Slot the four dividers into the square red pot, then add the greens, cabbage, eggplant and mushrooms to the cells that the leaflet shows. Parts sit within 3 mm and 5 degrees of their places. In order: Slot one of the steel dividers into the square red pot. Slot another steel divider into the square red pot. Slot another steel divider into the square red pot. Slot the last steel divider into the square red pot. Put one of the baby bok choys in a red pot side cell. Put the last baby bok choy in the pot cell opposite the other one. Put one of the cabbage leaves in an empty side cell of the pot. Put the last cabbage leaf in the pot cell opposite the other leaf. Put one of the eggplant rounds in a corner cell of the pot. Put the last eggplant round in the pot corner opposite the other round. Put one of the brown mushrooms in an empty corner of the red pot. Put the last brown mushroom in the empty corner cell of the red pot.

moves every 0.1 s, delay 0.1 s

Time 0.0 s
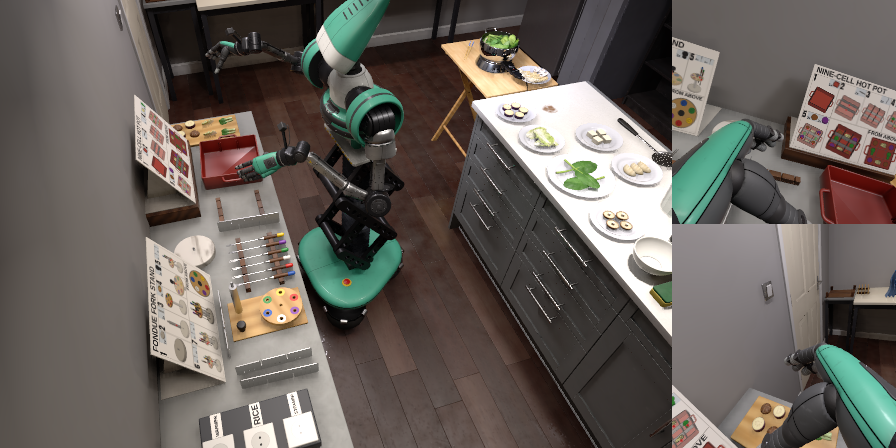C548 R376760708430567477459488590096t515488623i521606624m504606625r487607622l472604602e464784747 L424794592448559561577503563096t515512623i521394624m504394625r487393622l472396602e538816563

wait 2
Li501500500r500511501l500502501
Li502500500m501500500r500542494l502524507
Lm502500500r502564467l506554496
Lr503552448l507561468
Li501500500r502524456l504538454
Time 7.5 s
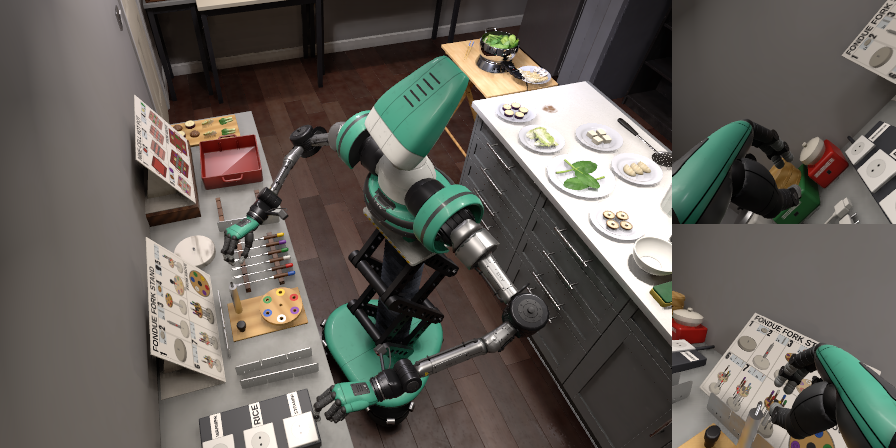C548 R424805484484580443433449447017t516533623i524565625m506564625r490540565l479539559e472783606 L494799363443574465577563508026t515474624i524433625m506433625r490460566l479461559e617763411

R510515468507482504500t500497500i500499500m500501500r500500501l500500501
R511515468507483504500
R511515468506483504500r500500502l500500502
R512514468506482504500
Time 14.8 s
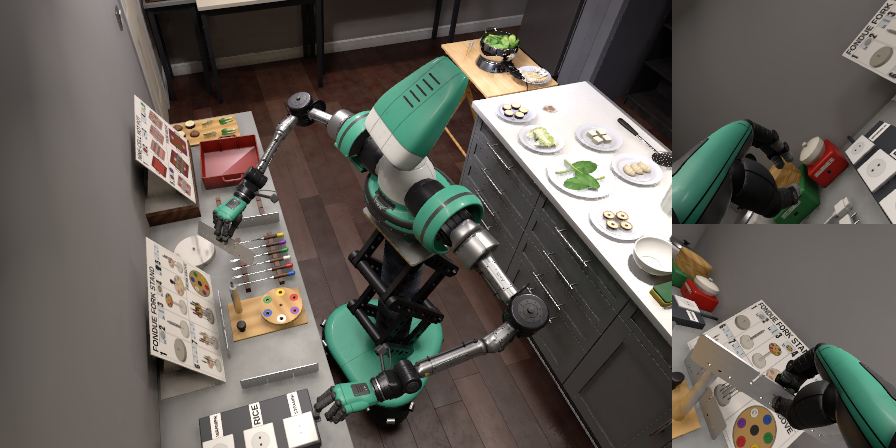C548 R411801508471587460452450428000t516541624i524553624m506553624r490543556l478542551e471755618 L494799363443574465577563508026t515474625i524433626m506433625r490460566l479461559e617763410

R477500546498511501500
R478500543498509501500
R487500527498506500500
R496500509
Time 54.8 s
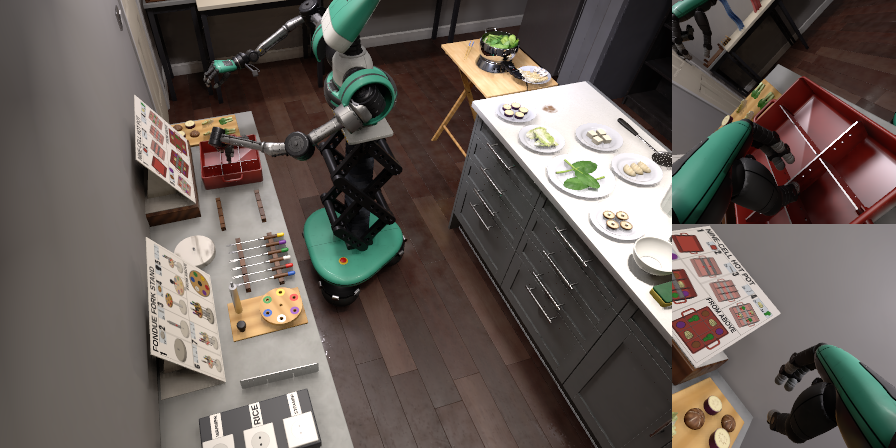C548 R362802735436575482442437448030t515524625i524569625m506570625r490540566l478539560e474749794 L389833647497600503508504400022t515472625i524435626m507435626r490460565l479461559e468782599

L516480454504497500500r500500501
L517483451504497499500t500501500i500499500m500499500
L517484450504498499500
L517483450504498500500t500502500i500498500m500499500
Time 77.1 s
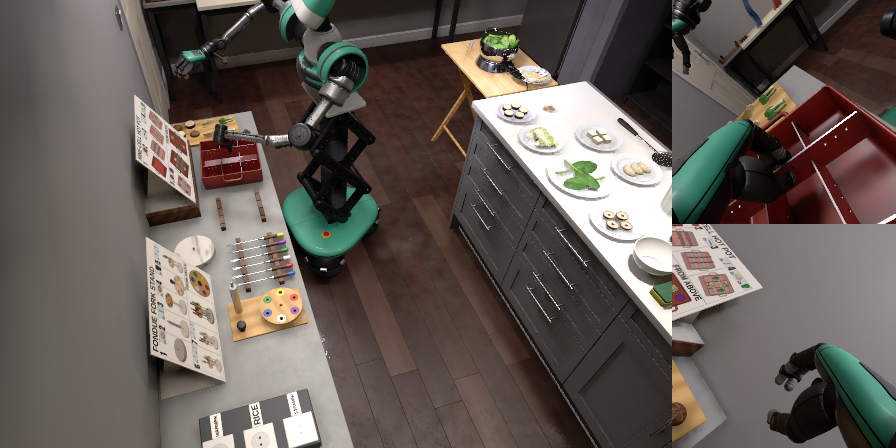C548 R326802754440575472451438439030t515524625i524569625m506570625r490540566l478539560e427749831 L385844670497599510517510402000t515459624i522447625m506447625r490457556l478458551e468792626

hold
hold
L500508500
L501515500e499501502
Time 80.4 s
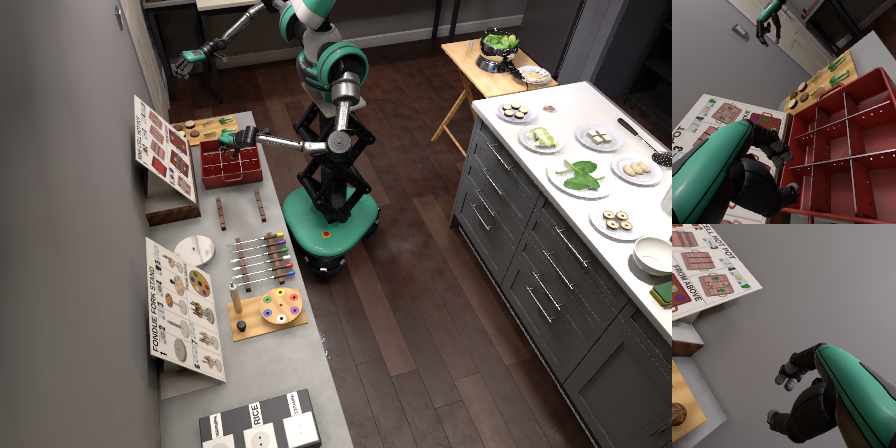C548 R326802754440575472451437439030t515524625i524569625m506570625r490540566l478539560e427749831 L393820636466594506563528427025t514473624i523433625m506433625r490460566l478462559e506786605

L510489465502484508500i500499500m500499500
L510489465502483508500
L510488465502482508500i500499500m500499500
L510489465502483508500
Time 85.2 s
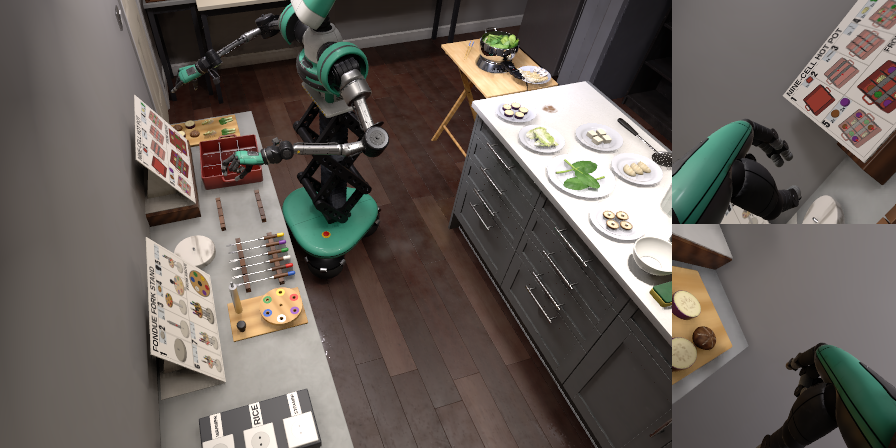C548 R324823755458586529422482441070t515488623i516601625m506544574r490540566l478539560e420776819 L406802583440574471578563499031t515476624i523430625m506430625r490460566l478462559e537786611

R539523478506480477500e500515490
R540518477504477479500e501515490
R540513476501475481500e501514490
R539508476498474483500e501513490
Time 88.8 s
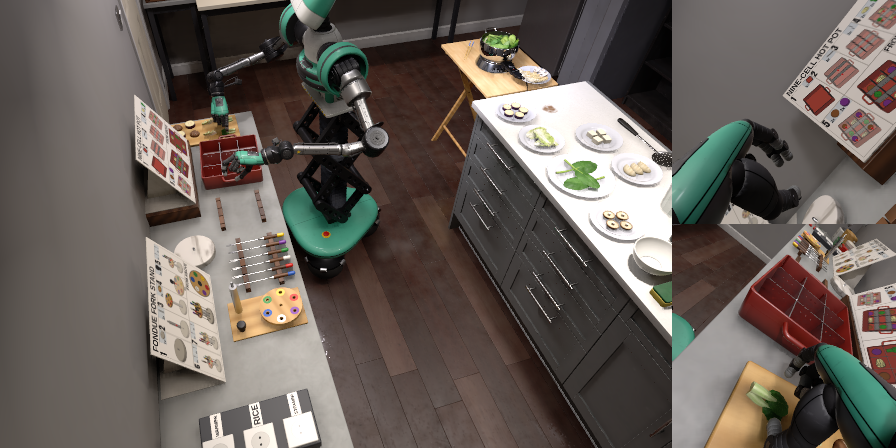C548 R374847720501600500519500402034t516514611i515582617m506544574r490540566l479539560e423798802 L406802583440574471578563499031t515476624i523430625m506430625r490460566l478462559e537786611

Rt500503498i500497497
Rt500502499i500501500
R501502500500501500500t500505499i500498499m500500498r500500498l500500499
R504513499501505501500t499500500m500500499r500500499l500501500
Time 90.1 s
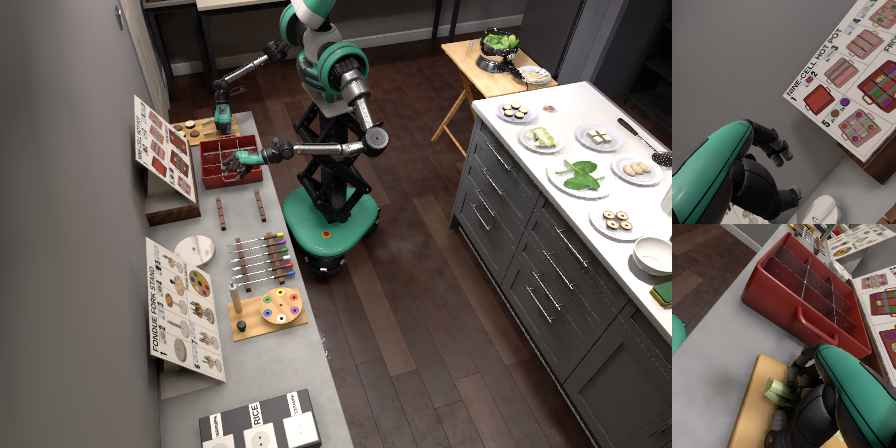C548 R375858720500600500510500400023t517520606i517574607m506543573r490540566l479539559e427801802 L406802583439574471578563499031t515476624i523430625m506430625r490460566l478462559e537786611

Ri500495500
Rt500499500i501495500
Rt500500499i500499500
Rt500503499i501497499m500500499r500500498l500500498
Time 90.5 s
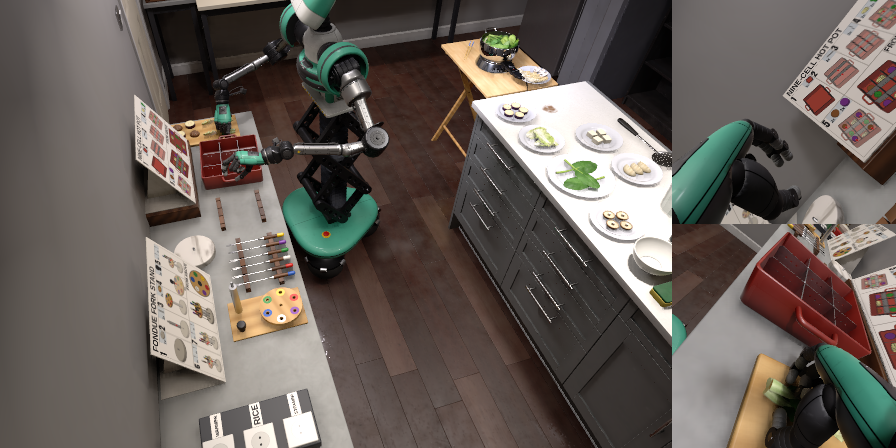C548 R375858720500600500510500400019t517522606i517570608m506543573r490540566l479539559e427801802 L406802583439574471578563499031t515476624i523430625m506430625r490460566l478462559e537786611

Rm500500497r500500497l501500497
Rt500504500i500496499
Ri500496499m500500497r500500497l501501497
Rm500500497r500500497
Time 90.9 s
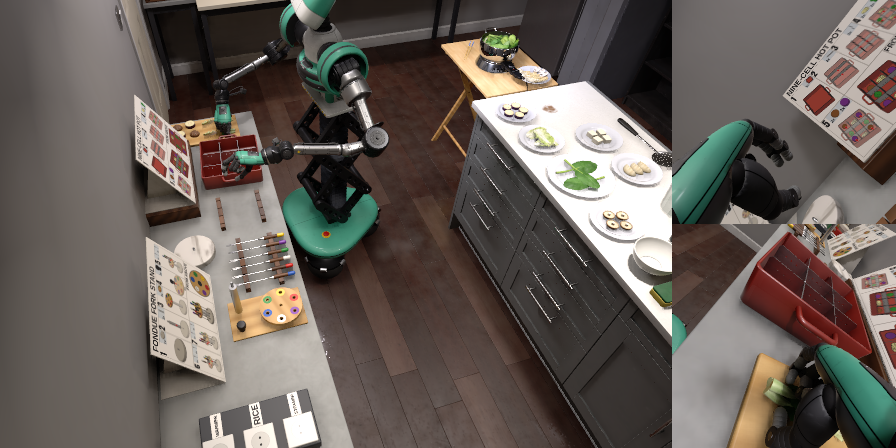C548 R375858720500600500510500400018t517523606i517569607m506543571r490540563l479539557e427801802 L406802584439574471578563499031t515476624i523430625m506430625r490460566l478462559e537786611

Rt500503499m500500497l500500498
Rm500500497r500500497l500500498
R500499501
R501496501m500501498r500501498l500501498
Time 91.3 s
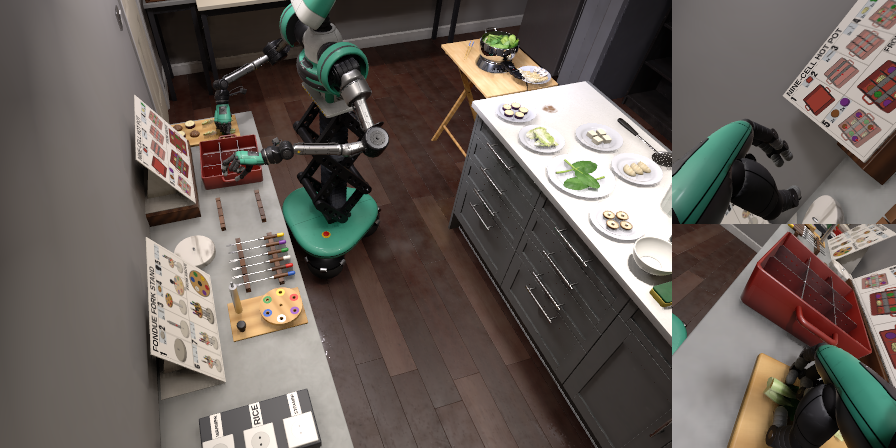C548 R375858720500600501510501400017t517524606i517568607m506544567r490540560l479540554e427801802 L406802584439574471578563499031t515476624i523430625m506430625r490460566l478462559e537786611

R501492500
R500486499t500503499i501495498l500501499
R500472495500502500500m500500499r500501499
R502461490500504498500
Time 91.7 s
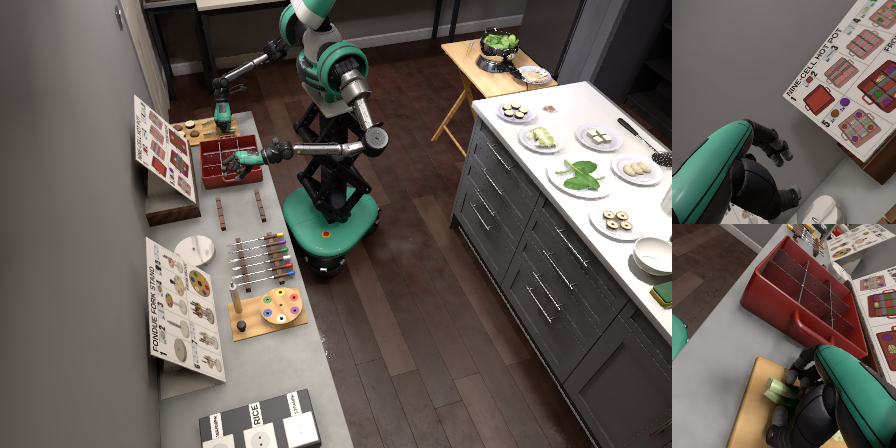C548 R376855720500600501510501400017t517525606i517568608m506545565r490541558l478541552e427800803 L406802583440574471578563499031t515476624i523430625m506430625r490460566l478462559e537786611

R503461486500505497500
R504468481500505497500
R506478472500508496500
R508487463500511494500
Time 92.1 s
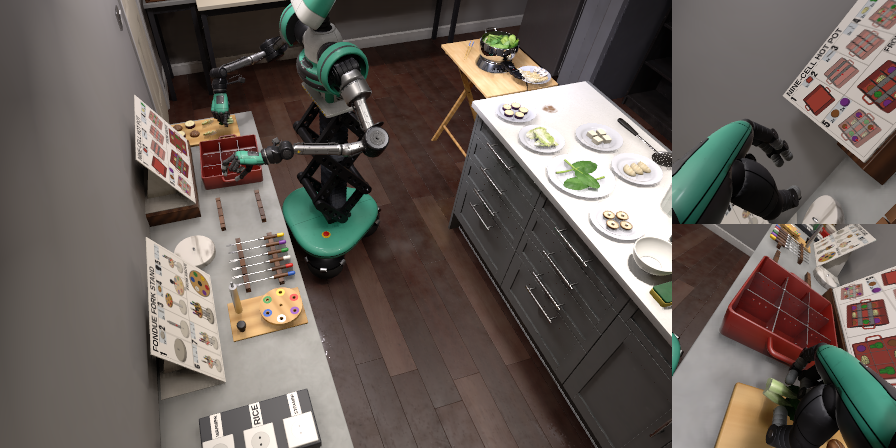C548 R377839714503600501503500400017t517525606i517568607m506544564r490542558l478541552e423798802 L406802584440574471578563499031t515476624i523430625m506430625r490460566l478462559e537786611

R509494456500512494500
R509499452500512494500
R510501451500512494500
R511501451500512494500
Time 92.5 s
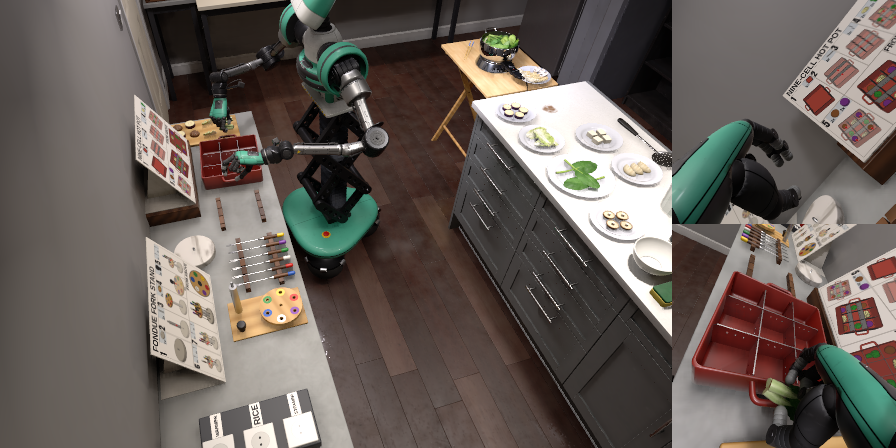C548 R381836695513599500486501401017t517525606i517568607m506544564r490542558l478541552e420802789 L406802583440574471578563499031t515476624i523430625m506430625r490460566l478462559e537786611

R511501451500512495500
R511501451500512495500
R511501452500512494500
R511501452499512494500
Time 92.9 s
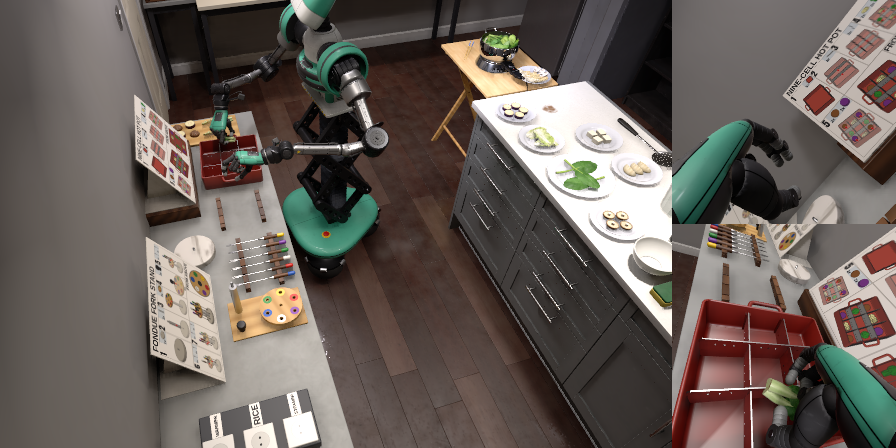C548 R386836674521598497468504405016t517525606i517568607m506544564r490542558l478541552e419806772 L406802583440574471578563499031t515476624i523430625m506430625r490460566l478462559e537786611

R511501452499512495500e501497462
R511502452500512495500e493489466
R510502452500512494500e492486466
R509501455500511495500e499489465
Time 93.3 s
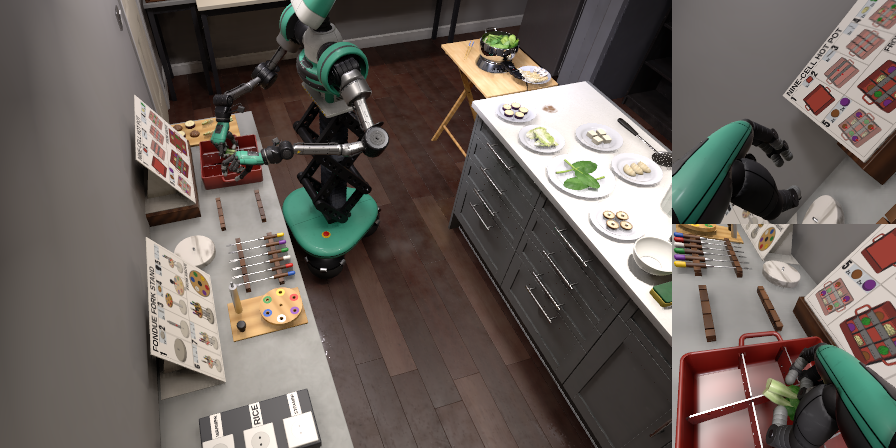C548 R390837652530595493453508412016t517525606i517568607m506544564r490542558l478541552e418804755 L406802583440574471578563499031t515476624i523430625m506430625r490460566l478462559e537786611

R507500472499507497500e503495477
R503500491
hold
hold
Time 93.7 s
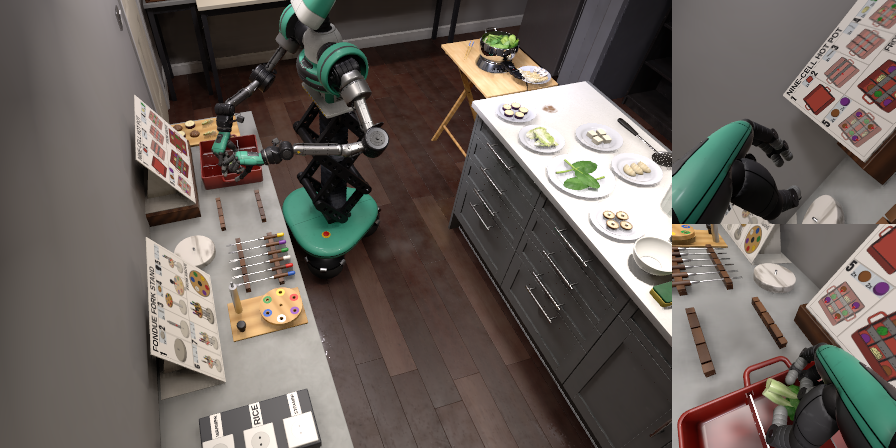C548 R393837640534593489444511418016t517525606i517568607m506544564r490542558l478541552e418800745 L406802583440574471578563499031t515476624i523430625m506430625r490460566l478462559e537786611

hold
hold
R500501499
hold
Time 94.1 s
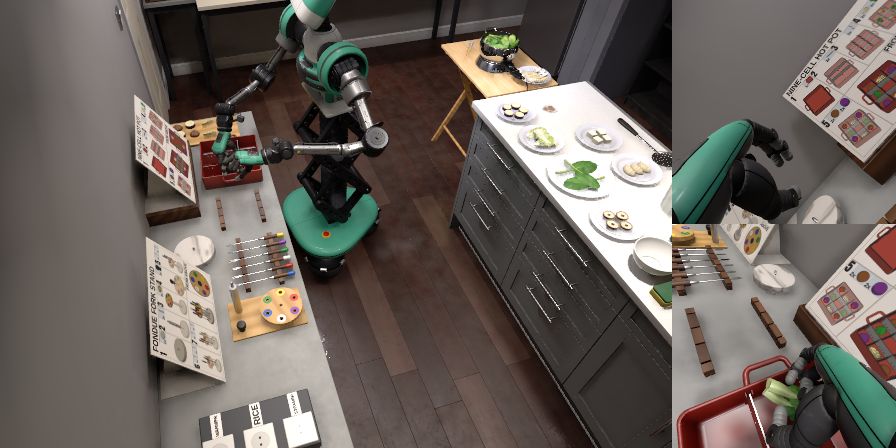C548 R393837640534593489444510418016t517525606i517568607m506544564r490542558l478541552e418801745 L406802583440574471578563499031t515476624i523430625m506430625r490460566l478462559e537786611

hold
hold
R498514502
R496526502i500496500r499501500
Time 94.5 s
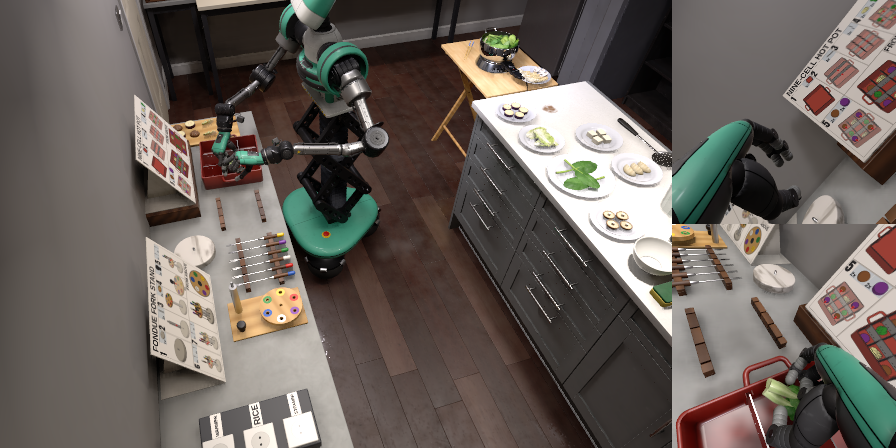C548 R393838640533594488444510418016t517525606i517568607m506544564r490542558l478541552e418801745 L406802583440574471578563499031t515476624i523430625m506430625r490460566l478462559e537786611

R497526502500501500500
R499518500t500502499i500497499
R500510500t500501500i500499499r501500500
R501503500t500499500i500500499r501499500
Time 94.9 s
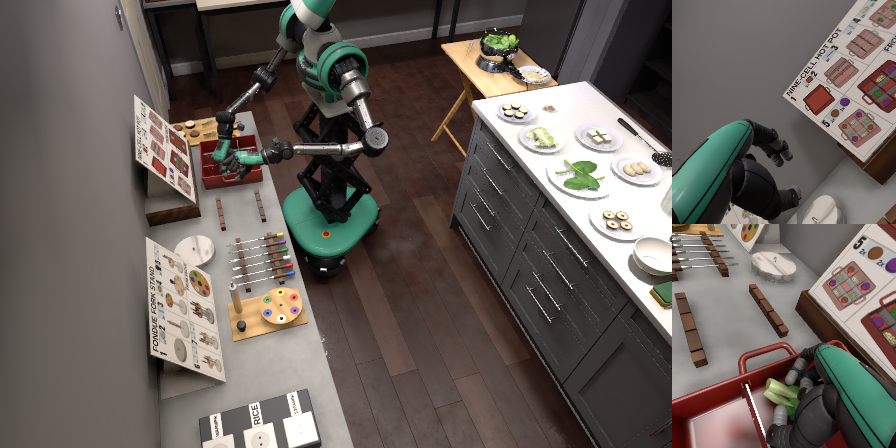C548 R392848640534593488444510418016t517525606i517568608m506544564r490542558l478541552e420802745 L406802583440574471578563499031t515476624i523430625m506430625r490460566l478462559e537786611

Rt500498500i500501499
Rt500497500i500502499
Rt500497501i500503500
Rt500496500i500504500
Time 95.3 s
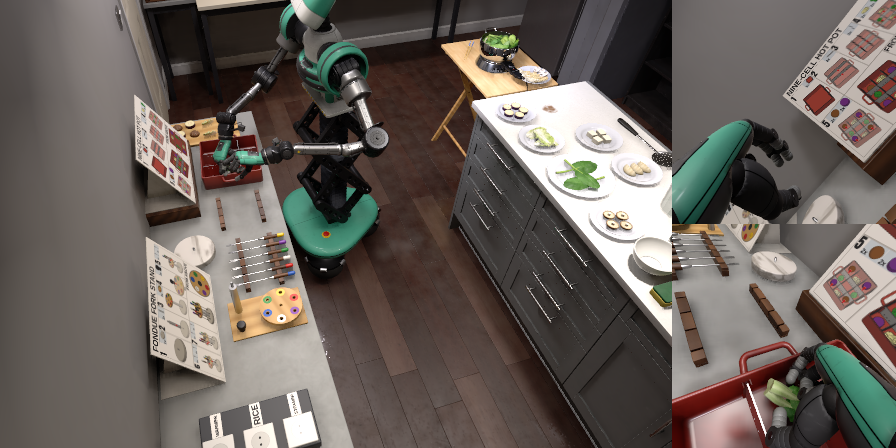C548 R392848640533594488443510418020t517523606i517570607m506544564r491541558l478541552e420802745 L406802583440574471578563499031t515476624i523430625m506430625r490460566l478462559e537786611

Rt500498500
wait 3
Rr499501500
R500499500
R500498500
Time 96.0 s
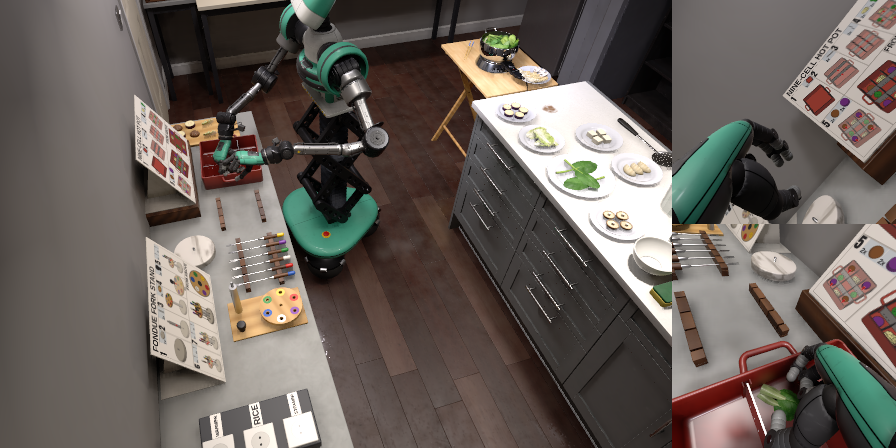C548 R392848640533594488443510418024t517520607i517573607m506544564r490542557l478541552e420802745 L406802584440574471578563499031t515476624i523430625m506430625r490460566l478462559e537786611

R500494500
R501479501
R500466504500499501500m500499504r500500502l500499502
R496470518500496502500m500500506r500500504l500499504
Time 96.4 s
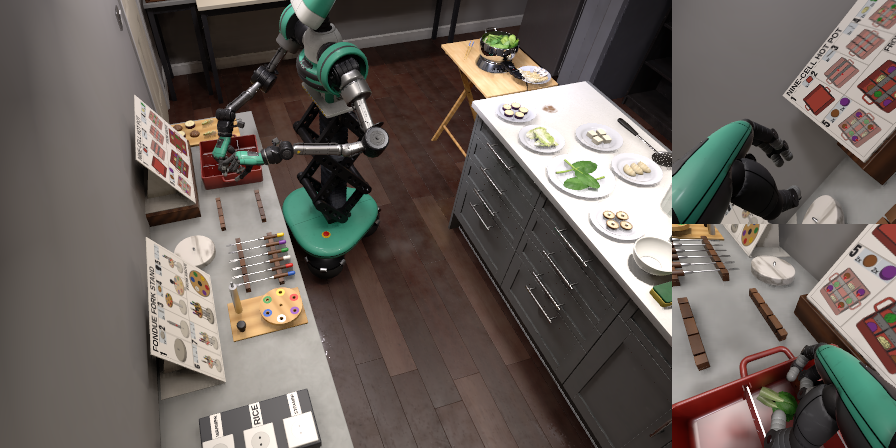C548 R392842641533594488444510418024t517520607i517573607m506544564r490542558l478541552e419802746 L406802583440574471578563499031t515476624i523430625m506430625r490460566l478462559e537786611

R492483533500492503500m500499507r500500504l500499503
R489494545500489504500t499500500m500500506r500500504
R487499551500488504500r500500502l500500502
R486501554499488505500r500500502
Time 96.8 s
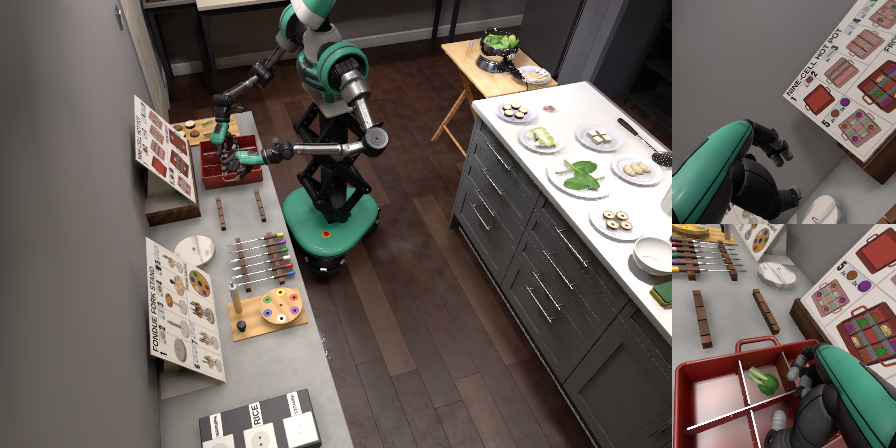C548 R389835656529595492453507412023t517520607i517573607m506543573r490542563l478540556e416802757 L406802583439574471578563499031t515476624i523430625m506430625r490460566l478462559e537786611

R487502554499488505500m500500501r500500502
R487502554500488505500l501500502
R487502553500487504500r500499501
R486502554500487504500r500499501
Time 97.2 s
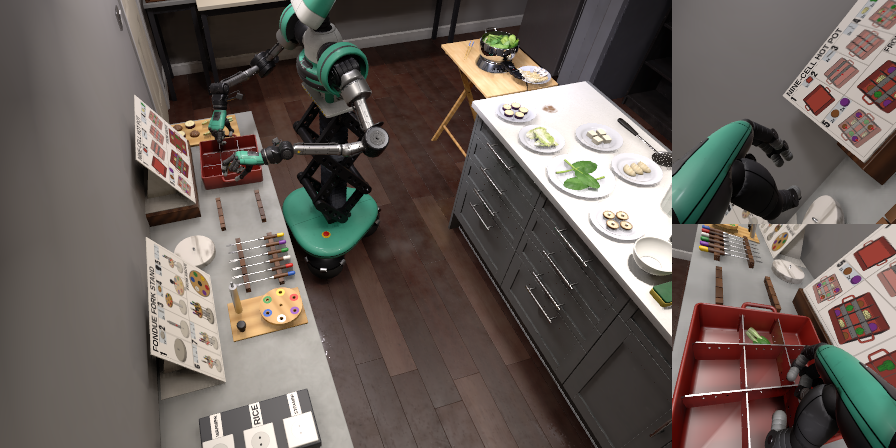C548 R383836679522597496469503405023t516520607i517573607m506543574r490542565l478540558e415802777 L406802583439574471578563499031t515476624i523430625m506430625r490460566l478462559e537786611

R486502555500488505500l500499501
R486501555500488505500r500499501
R487501555500488505500
R487501555500488505500
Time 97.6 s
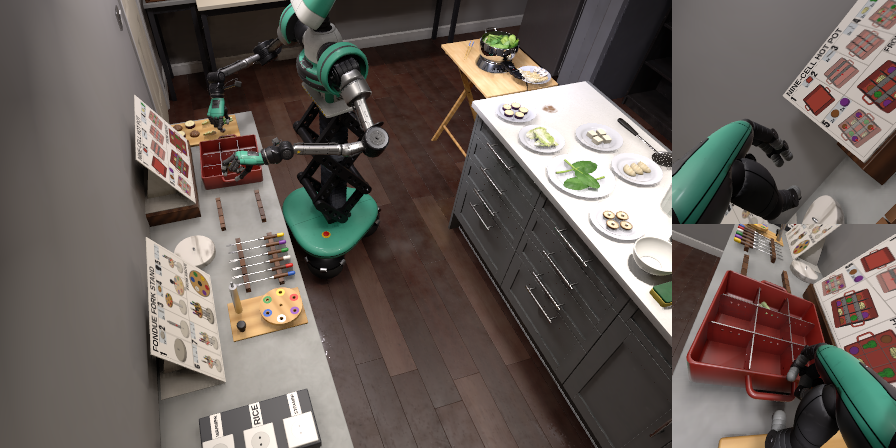C548 R377836703515599498487500401023t516520607i517573607m506543574r490540566l478539559e417797795 L406802584439574471578563499031t515476624i523430625m506430625r490460566l478462559e537786611

R487503555500488504500l501500500
R487508553500487504500
R487513550500486505500
R488520548500486506500
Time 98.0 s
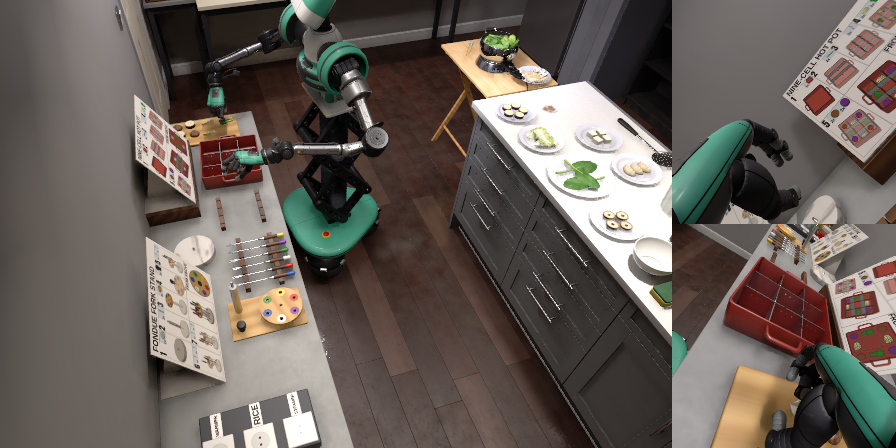C548 R371839726507600500506499400023t516520607i517573607m506543574r490540566l479539559e421790809 L406802584439574471578563499031t515476624i523430625m506430625r490460566l478462559e537786611

R490524543500486506500
R494517526500491504500
hold
hold
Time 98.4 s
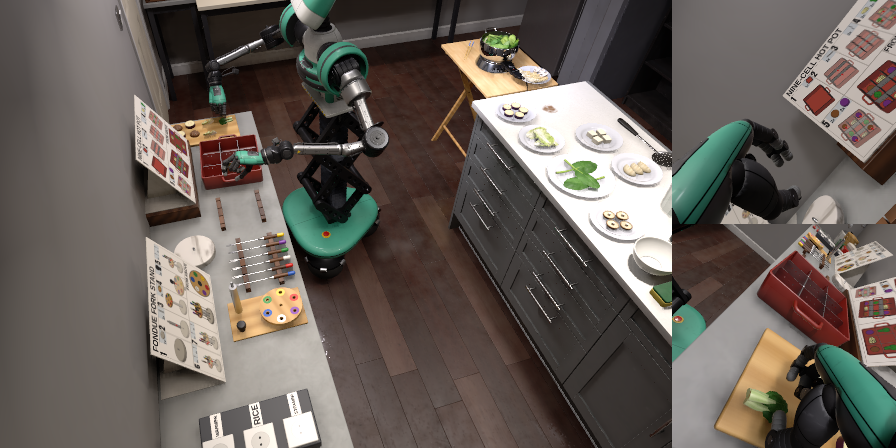C548 R368847741500600500522500402023t516520607i517573607m506543574r490540566l479539559e424787815 L406802584440574471578563499031t515476624i523430625m506430625r490460566l478462559e537786611

hold
R500500500
R500502501500499500500
R502514502
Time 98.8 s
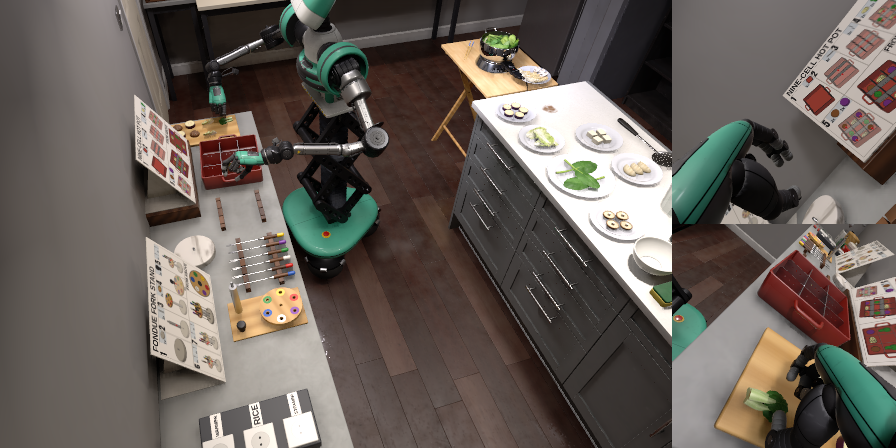C548 R368847741500600500522500402023t516520607i517573607m506543574r490540566l479539559e424787815 L406802583440574471578563499031t515476624i523430625m506430625r490460566l478462559e537786611

R505526502500499501500
R504528501
R502522501
R500512500500500500500
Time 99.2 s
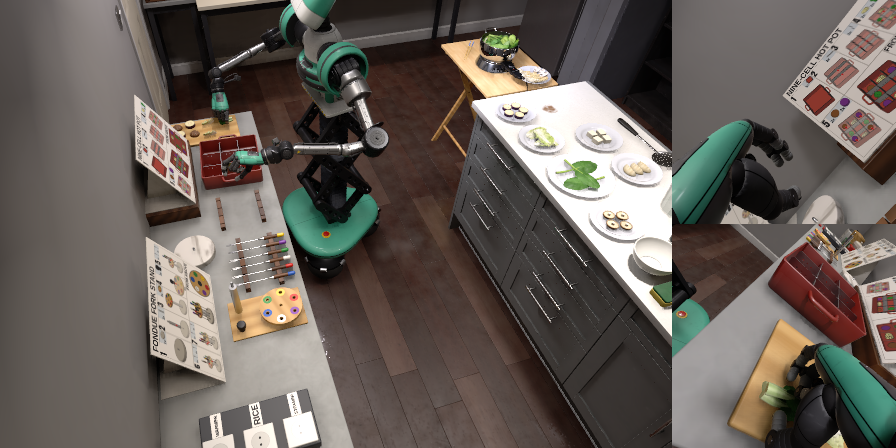C548 R369857742499600500523500403023t516520607i517573607m506543574r490540566l479539559e425790813 L406802584440574471578563499031t515476624i523430625m506430625r490460566l478462559e537786611

hold
Ri499501501m500500503
Rt501503500i500498501
Rt501505500i500496501m500500502
Rt501505500i500495501
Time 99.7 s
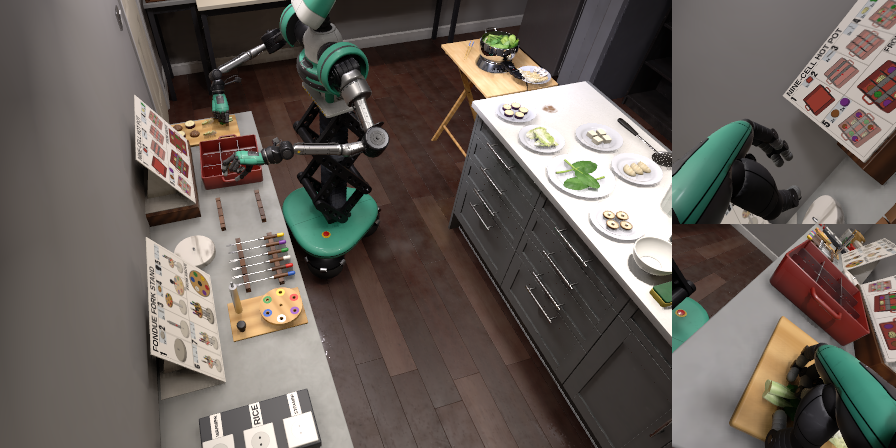C548 R369858741499600500523500403022t516521607i517573607m506543573r490540566l479539559e425791812 L406802584439574471578563499031t515476624i523430625m506430625r490460566l478462559e537786611

Rt500499499i500495500
Rt500500499i500499500
Rt500503499i500497499m500501500r500500498l500500499
Rm500500497r500500497l500500497
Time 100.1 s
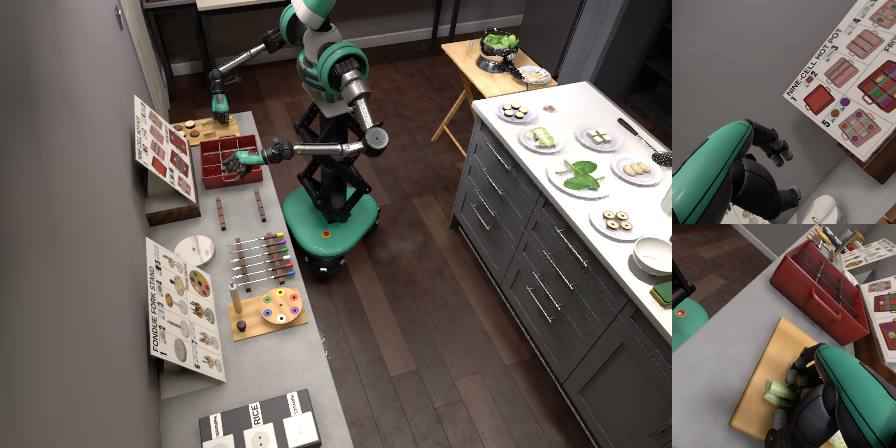C548 R369858741499600500523500403020t517521606i517570607m506543572r490540566l479539559e425791812 L406802583439574471578563499031t515476624i523430625m506430625r490460566l478462559e537786611

R500500502t500504499i500496499l501500497
R500497502t500504499m500500497r500500497
R500492501m500500497r500500497l501501498
R501486499m500500497l500500498
